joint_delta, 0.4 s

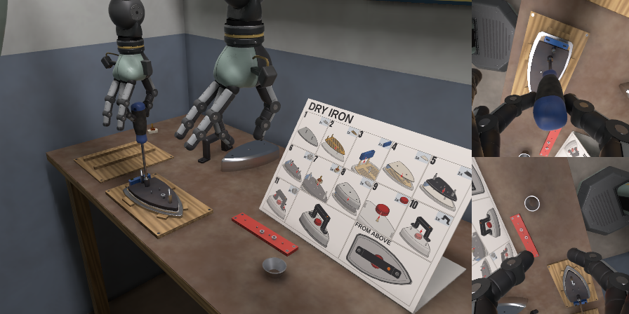R joints 125 63 -133 134 -72 3 1, 380 -311 303, 0 0 -100, -90 43 0, 36, tips 0 -28 145, 23 102 130, 0 26 146, -23 102 129. L joints 110 15 -129 110 -52 7 6, 461 76 236, 0 0 -100, 100 8 0, 23, tips 0 21 144, 23 -79 144, 0 -19 146, -23 -78 145. Torso joints 900. Base. Camera -101 -686 550, 70 57 -43, 63 -78 -1

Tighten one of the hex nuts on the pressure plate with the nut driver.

R500500500500500500500501t500499500i500501500m500500500r500501499 L497504506501494497347485t500473487i500501500m500540477r500500500 B500500500
